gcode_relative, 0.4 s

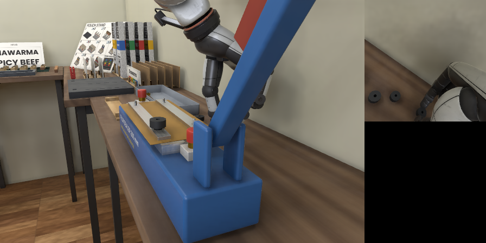R 715 -44 30, 0 0 -100, 100 -2 0, 8, tips 22 45 176, 22 85 178, 9 62 95, -14 59 85, -30 57 77. Base. Camera 411 -507 205, 37 88 -31, 92 -39 0

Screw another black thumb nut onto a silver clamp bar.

G91 G1 X-23.2 Y-7.0 Z20.6 A0.0 B0.2 C2.0 S0.0
